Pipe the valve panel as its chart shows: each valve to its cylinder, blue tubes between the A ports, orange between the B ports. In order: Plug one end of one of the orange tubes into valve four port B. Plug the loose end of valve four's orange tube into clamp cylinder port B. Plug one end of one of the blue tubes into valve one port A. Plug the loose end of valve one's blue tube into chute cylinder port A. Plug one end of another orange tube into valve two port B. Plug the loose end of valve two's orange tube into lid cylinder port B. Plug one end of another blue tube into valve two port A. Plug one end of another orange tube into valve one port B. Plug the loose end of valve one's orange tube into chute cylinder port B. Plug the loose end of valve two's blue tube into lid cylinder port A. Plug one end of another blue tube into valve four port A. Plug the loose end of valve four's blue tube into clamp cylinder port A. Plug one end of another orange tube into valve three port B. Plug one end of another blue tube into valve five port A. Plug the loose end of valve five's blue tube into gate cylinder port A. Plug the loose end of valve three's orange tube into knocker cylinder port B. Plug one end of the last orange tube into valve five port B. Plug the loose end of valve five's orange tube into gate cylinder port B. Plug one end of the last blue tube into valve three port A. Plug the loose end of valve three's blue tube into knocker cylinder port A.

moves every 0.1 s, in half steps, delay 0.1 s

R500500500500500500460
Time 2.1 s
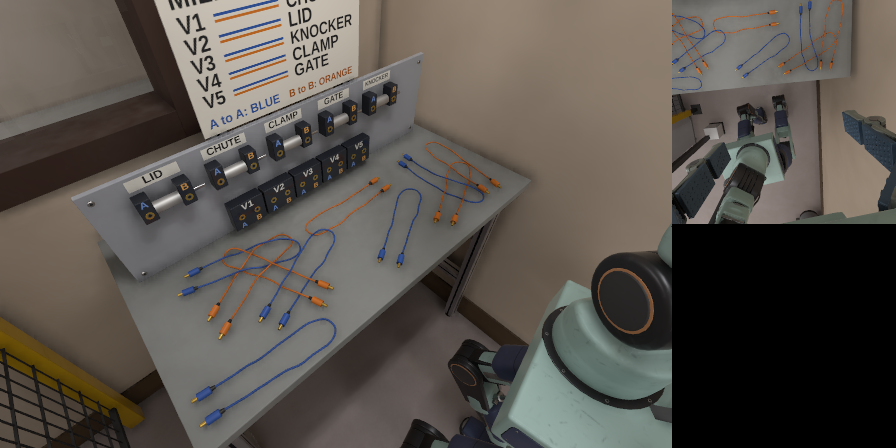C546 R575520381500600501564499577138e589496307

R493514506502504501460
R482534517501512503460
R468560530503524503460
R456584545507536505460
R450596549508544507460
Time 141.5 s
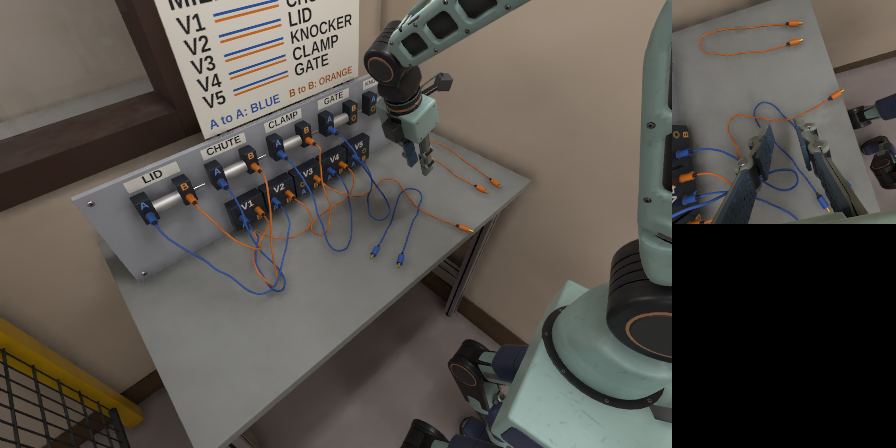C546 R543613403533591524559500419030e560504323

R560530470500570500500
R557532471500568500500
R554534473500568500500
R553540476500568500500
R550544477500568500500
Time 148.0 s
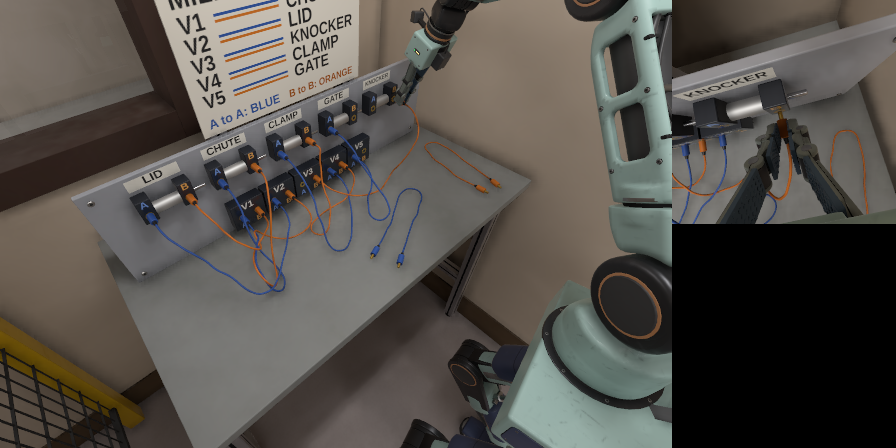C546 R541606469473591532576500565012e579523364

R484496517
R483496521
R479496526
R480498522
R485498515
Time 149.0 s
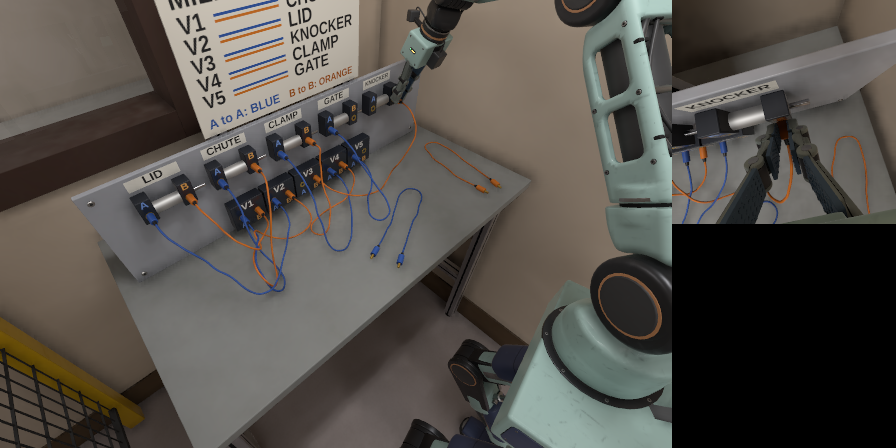C546 R539606472473591532576499565012e578524366

R501500498498500499518
hold
hold
R501500498
R503500497
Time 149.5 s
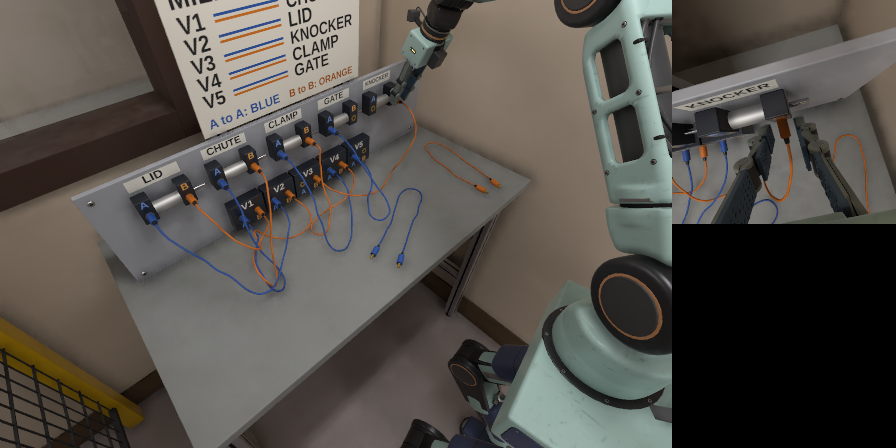C546 R540606471473591532576500565030e578525366

R507498494
R516488481
R529478466500504500500
R542476456500526500500
R548482452498552499500
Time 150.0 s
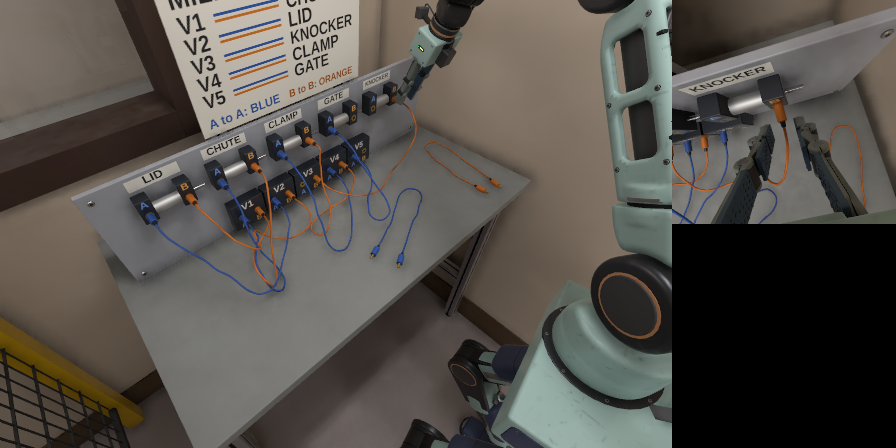C546 R546602465476591534581500558030e580517358

R544492455498564499500
R542500461498570499500
R540508467499570497500
R539512468499570497500
R539514468499570497500
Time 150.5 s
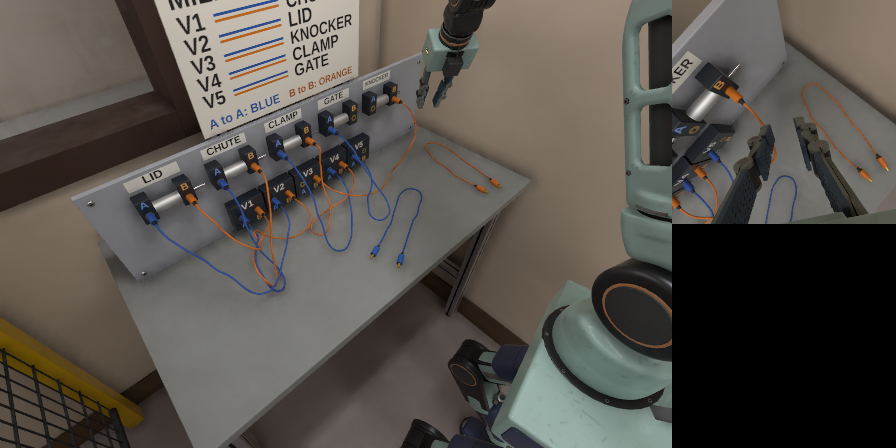C546 R558603454501591541600501497030e571509344

R539518468499572497500
R536522469499570497500e460512497
R537526472500570500500e461516506
R539526473500572500500e456522512
R535526473499572497500
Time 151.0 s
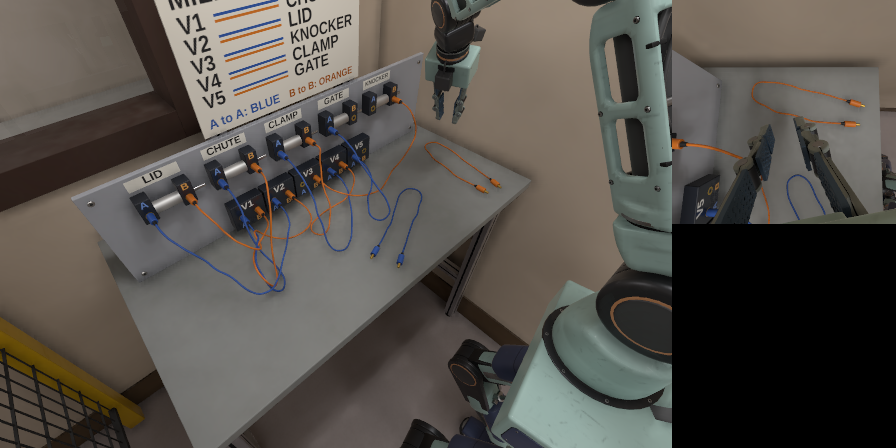C546 R568609445526591531576501435030e560512343

R535528473499570497500
R536528471500570500500
R536528471500570500500
R537528472500570500500
R535530473500570500500
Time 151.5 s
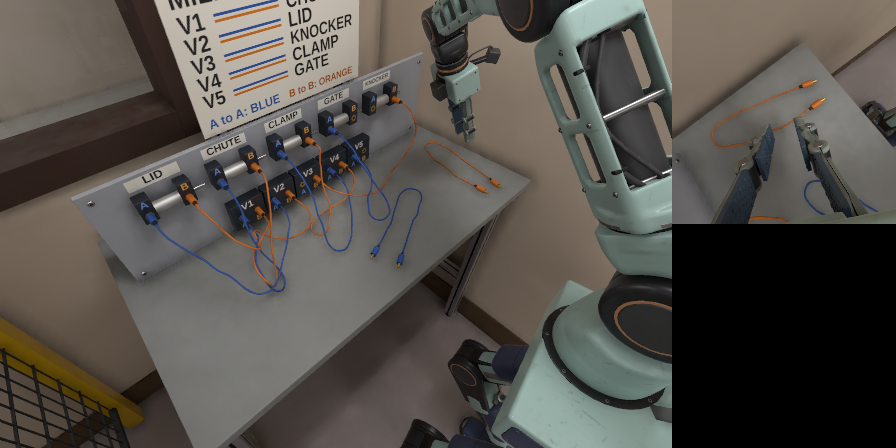C546 R578616438539592508519500402030e551521350

R535530473500572500500
R531532476500570500500
R531534476500568500500
R529538477500568500500
R525538480500566500500
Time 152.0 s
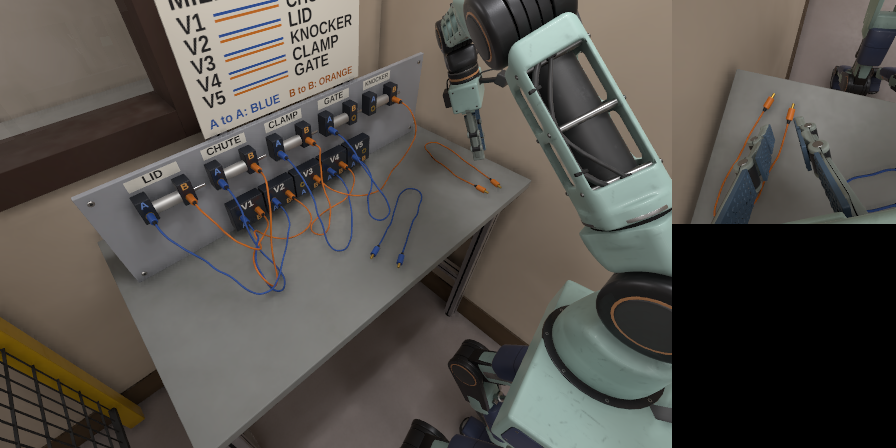C546 R587626431536592482453501412030e550533362

R521538485500558500500
R517534490500544500500
R512532492500526500500
R509528493500512500500
R504516495500504500500
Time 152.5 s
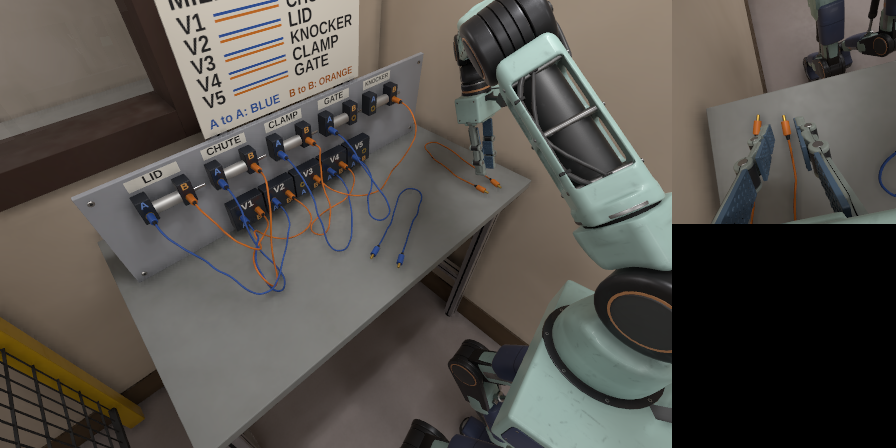C546 R591635428527592470425500434030e553540369

hold
R501500503
hold
R500504500
R502520501500504500500
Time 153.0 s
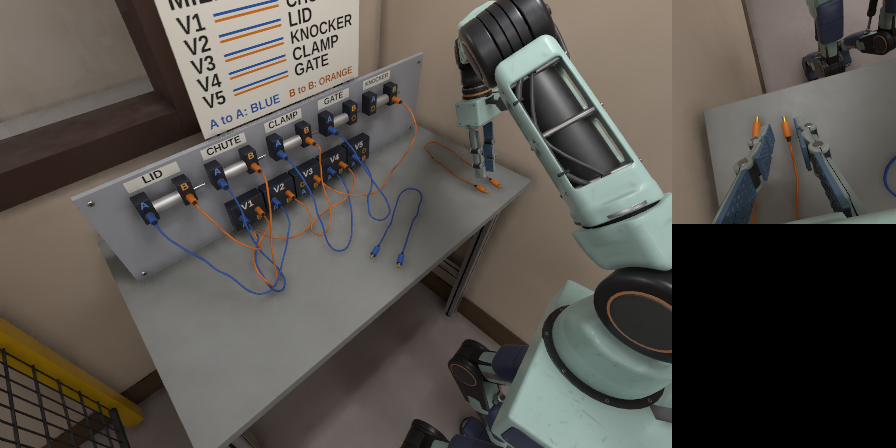C546 R592636428527592470424500435030e553541370

R502538505502506501500
R502546505502504501500
R500544500
R500536500500502500500
R500526500
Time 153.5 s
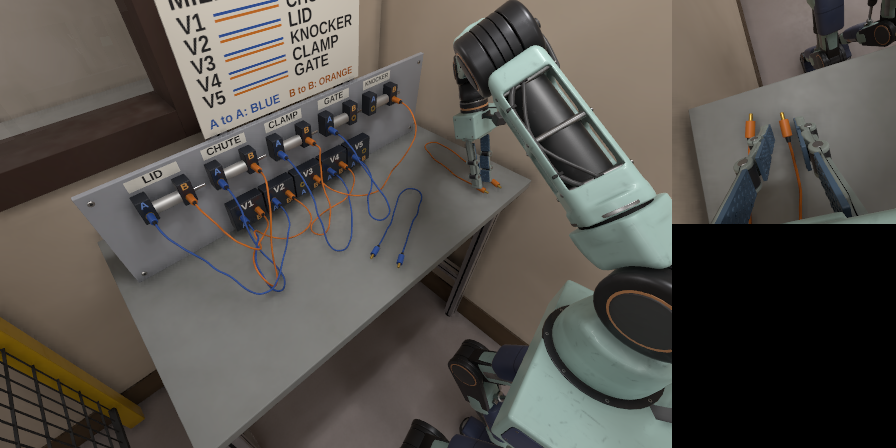C546 R592646428525592469422500437030e554545372

R500512500
R500504500
hold
hold
R500500500502500501470
hold
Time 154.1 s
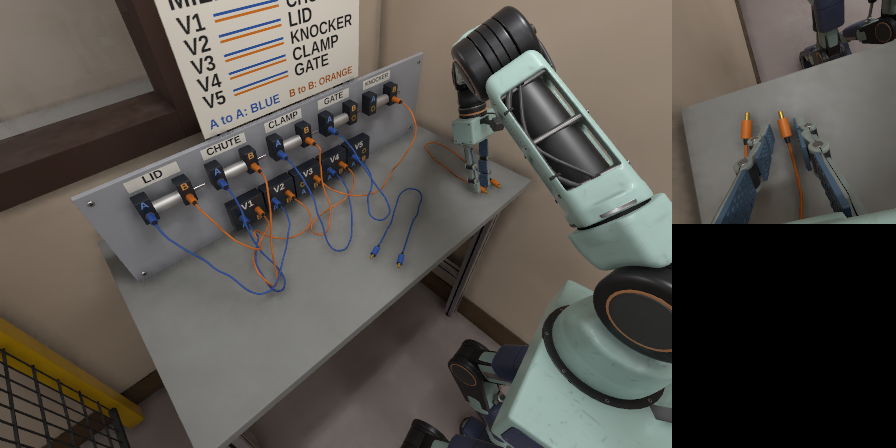C546 R592649429525592470422501438030e553547373

R500500500500500500500
R500500500
hold
hold
R500496500
